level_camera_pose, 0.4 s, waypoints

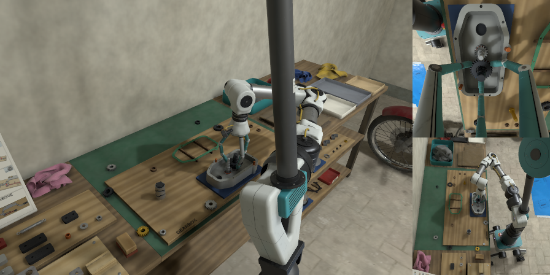R 142 801 1012, 0 100 0, -24 0 97, 49, tips 0 -31 199, 27 15 199, -27 16 199. Base. Camera 872, 2 56 83, 100 -3 0
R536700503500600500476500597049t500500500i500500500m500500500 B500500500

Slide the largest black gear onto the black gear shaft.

R536701503500600500476500597035t500519495i476483491m525484491
